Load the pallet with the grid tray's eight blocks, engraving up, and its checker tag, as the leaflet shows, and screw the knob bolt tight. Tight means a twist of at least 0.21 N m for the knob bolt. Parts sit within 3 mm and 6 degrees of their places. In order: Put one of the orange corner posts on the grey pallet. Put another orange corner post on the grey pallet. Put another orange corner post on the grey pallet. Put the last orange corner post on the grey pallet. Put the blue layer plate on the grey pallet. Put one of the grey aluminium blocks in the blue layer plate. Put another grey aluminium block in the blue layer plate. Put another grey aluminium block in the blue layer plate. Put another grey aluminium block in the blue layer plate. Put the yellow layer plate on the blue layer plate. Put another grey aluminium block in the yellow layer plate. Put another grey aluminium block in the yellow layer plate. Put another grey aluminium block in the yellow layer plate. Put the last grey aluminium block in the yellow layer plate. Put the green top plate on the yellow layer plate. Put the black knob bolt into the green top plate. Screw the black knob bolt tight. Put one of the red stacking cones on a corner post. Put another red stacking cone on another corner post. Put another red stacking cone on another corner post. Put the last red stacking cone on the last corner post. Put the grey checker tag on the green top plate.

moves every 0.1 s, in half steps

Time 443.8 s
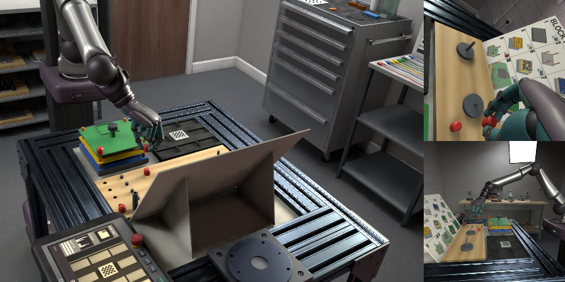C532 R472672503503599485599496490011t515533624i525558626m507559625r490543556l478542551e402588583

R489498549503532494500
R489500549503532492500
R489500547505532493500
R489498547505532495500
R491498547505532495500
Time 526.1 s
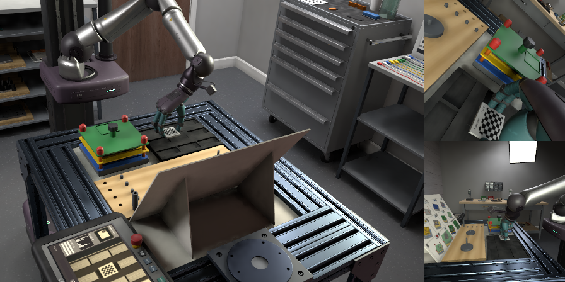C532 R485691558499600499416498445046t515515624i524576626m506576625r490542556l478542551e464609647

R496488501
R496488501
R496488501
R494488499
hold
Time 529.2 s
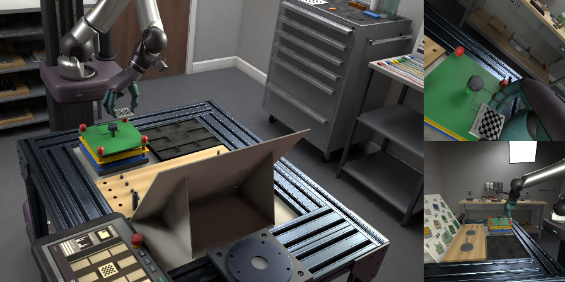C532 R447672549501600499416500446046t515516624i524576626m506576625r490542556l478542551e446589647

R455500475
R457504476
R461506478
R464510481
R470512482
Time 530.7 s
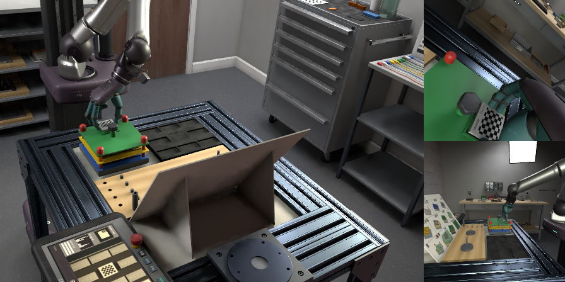C532 R437679541502600500416501446046t516516624i524576626m506576625r490543556l478542551e448590639

hold
R498500502
hold
R498502502
R496502499
R496502499
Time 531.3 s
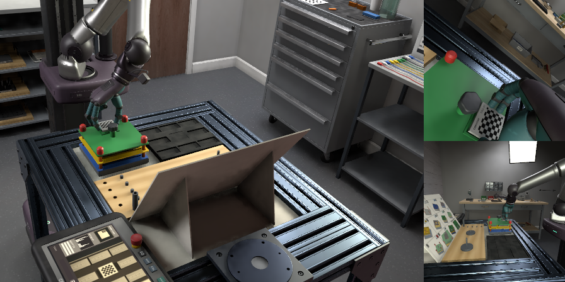C532 R437680541502600500416501446046t516516624i524576626m506576625r489543556l478542551e448590639

R496502499
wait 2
R496500499
hold
Rt500512498
hold
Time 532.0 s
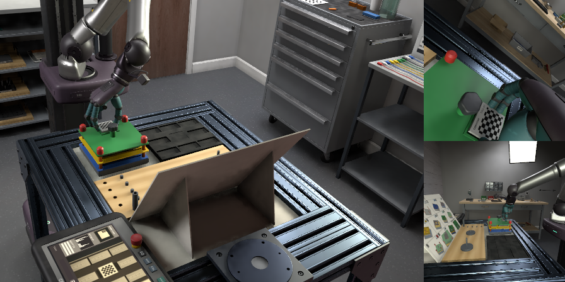C532 R437680541502600500416501446046t516516624i524576626m506576625r489543556l478542551e449590638

hold
hold
R498500502
hold
hold
R498500502
R498502502
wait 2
R498502500
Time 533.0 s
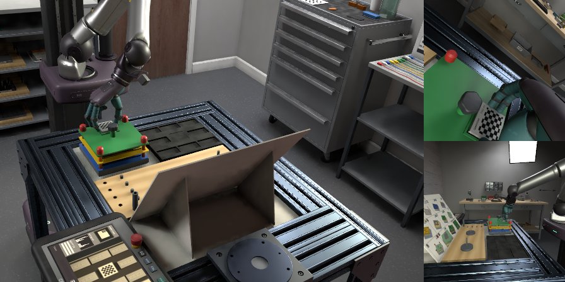C532 R437681541501600500416501446046t515516624i524576626m506576625r489543556l478542551e449590638

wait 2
R498502500
hold
R498502500
Rt499512498
hold
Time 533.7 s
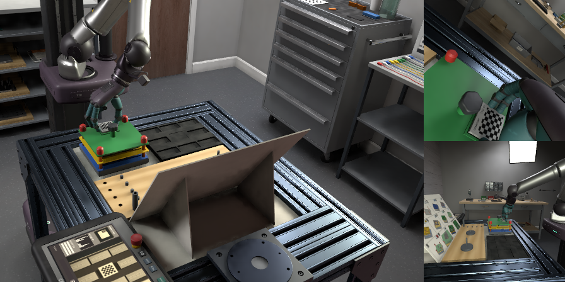C532 R437681541501600500416501446046t515515624i524576625m505576625r489543556l478542551e449591638

R498502500
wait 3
Rt500506500i500497500m500498500
Rt501500500i500500501m500499500
Rt500498500i500502500m500502500
Rt500496500i500504500m500504500
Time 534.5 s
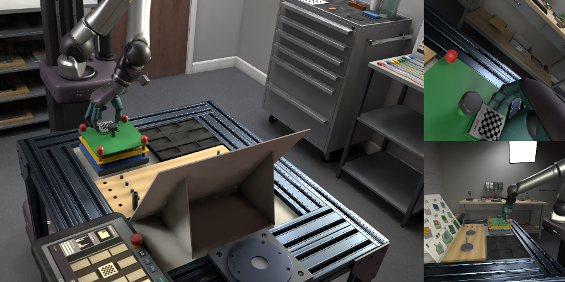C532 R437681541501600499416501446047t515514624i524576626m505576625r489543556l478542551e449591638

hold
R498502500t500498500
Ri500502500m500502500
Rm500501500
Ri500503500
R496498499
R496496501
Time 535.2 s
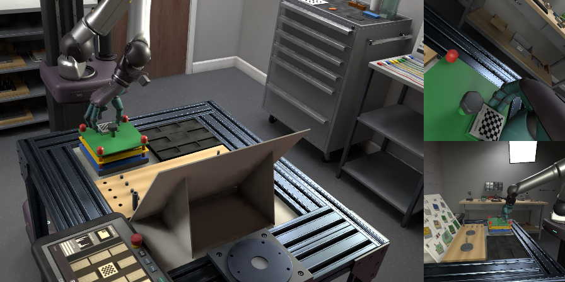C532 R437681541501600499416501446054t515511624i524580626m505581625r489543556l478542551e449591638

R498492502
R498488502r500499502l500499501
R498484500t500501500r500500504l501498505
R498486502m501501501r500499505l501499504
R498488502r501497505l501498504
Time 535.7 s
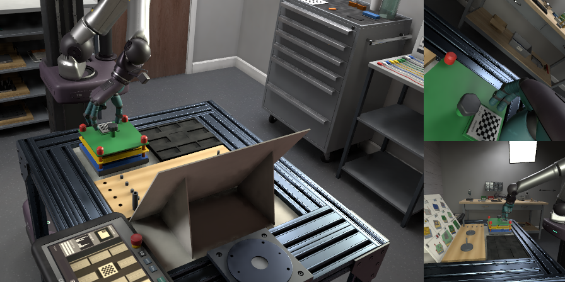C532 R437679541502600500416501446055t515512624i524582626m506581625r490542560l478540555e448590639

Rr501497504l500499504
Rr500498503l500499504
Rr500500502l500501503
Rr500500502l501500502
hold
Rr500500502
hold
R498496500
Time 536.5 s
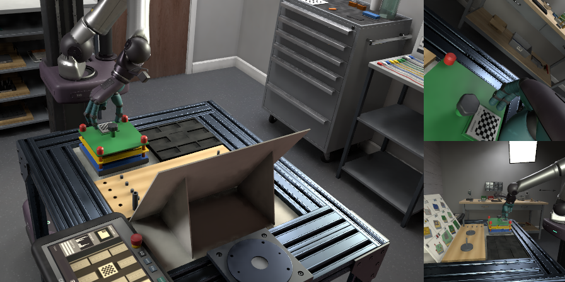C532 R437678541502600500416501446055t515512624i524582626m506582626r490540566l479539560e448589639

R498494502
R498488502
R497480504
R497472504
R497464504
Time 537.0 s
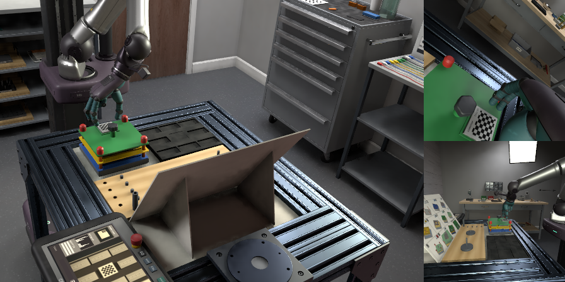C532 R437675542502600500416501446055t515512624i524582626m506582626r490540566l479539560e446589640

R501458506
R505450511
R506444517
R509440520
R514440526
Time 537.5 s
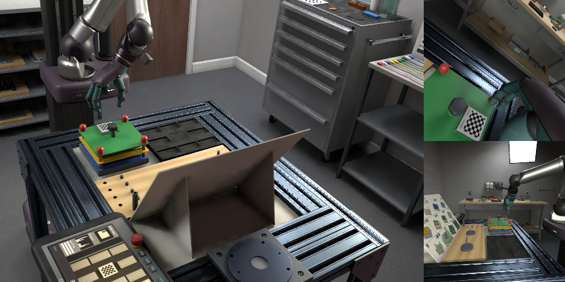C532 R439665544502600499416501446055t515512624i524582626m506582626r490540566l479539560e442585644

R522442533
R531446541
R538448548
R543454553
R547458555
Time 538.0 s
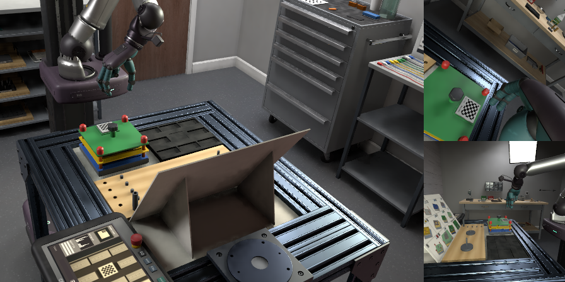C532 R446654553502600499416501446055t515512624i524582626m506582626r490540566l479539560e436583651

R548460559
R550460562
R550460564
R544462559
R536468548
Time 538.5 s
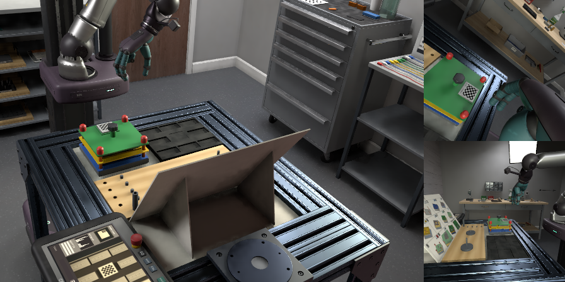C532 R456646565502600499416501446055t515512624i524582626m506582626r490540566l479539560e433583658

R525478534
R516488518
R507494509
hold
hold
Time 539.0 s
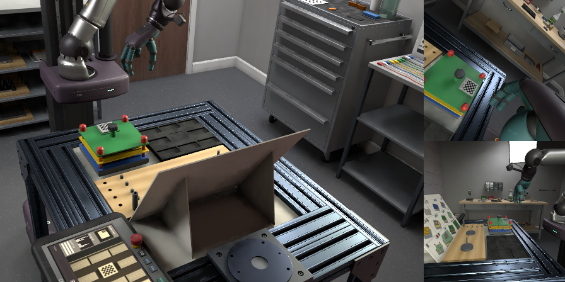C532 R459644568502600499416501446055t515512624i524582626m506582626r490540566l479539560e433584660

hold
hold
hold
hold
hold
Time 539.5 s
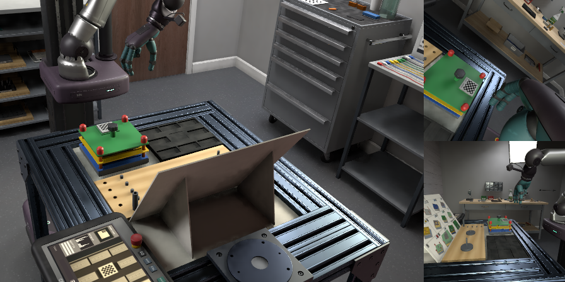C532 R459644568502600500416501446055t515512624i524582626m506582626r490540566l479539560e433584660

hold
hold
hold
hold
hold
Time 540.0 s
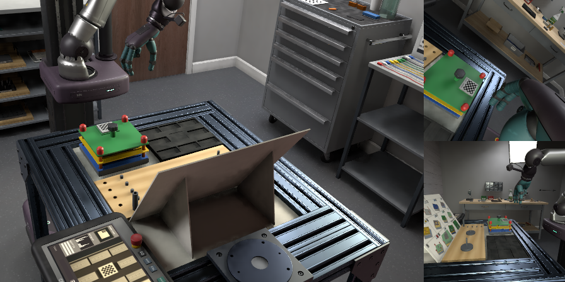C532 R459644568502600500416501446055t515512624i524582626m506582626r490540566l479539560e433584660

done
